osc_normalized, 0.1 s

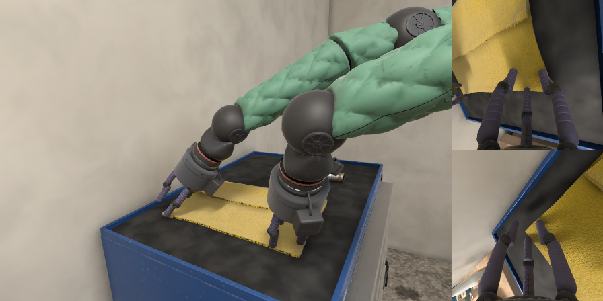R 822 -486 24, 57 -33 -75, -76 -56 -33, 36. L 619 -298 23, -5 -48 -87, -81 53 -25, 44. Camera 793 110 289, -18 -95 -24, -98 20 -6

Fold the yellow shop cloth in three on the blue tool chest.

[0.003, -0.002, 0.003, 0.000, 0.000, 0.000, 0.29, 0.003, -0.001, 0.007, -0.003, -0.003, 0.001, 0.15]
